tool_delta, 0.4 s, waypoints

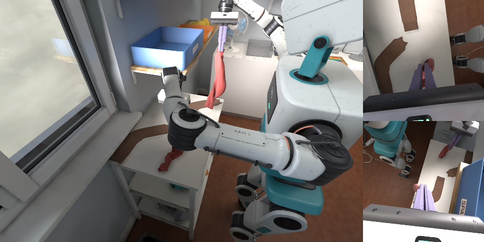R 195 341 941, -8 91 -40, -98 0 19, 2. L -34 567 642, 5 99 14, 93 0 -36, 7. Base. Camera 1545, -2 66 75, 100 2 0

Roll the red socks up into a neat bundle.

R500500500500500500504 L475498442499500500501 B500500500
